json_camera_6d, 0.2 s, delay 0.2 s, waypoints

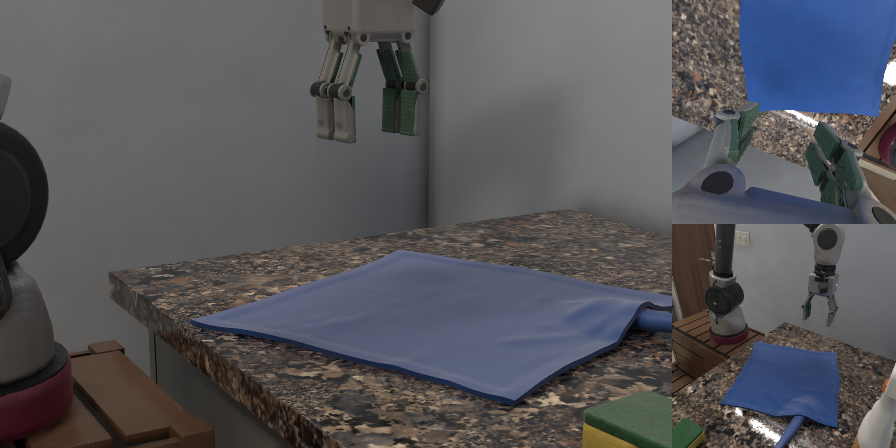R 34 -102 1133, 1 98 21, -80 13 -59, 72. Camera 308, -1 -98 -22
{"arm": {"position": [0.034, -0.102, 1.133], "rotation": [0.603, 0.166, -0.781, -0.798, 0.132, -0.588], "gripper": 0.072}}

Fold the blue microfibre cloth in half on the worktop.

{"arm": {"position": [0.082, -0.066, 1.204], "rotation": [0.756, 0.136, -0.640, -0.655, 0.172, -0.736], "gripper": 0.043}}
